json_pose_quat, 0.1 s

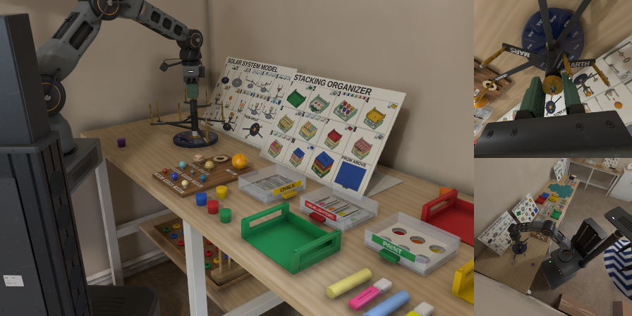R 452 -360 942, 0 0 -100, 100 9 0, 28. Base. Camera -1048 -607 1285, 93 6 -37, 5 -100 -2
{"arm": {"position": [0.452, -0.360, 0.942], "rotation": [0.001, 0.673, 0.740, 0.001], "gripper": 0.028}, "base": [0.000, 0.000, 0.000]}

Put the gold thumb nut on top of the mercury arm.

{"arm": {"position": [0.452, -0.360, 0.940], "gripper": 0.025}}
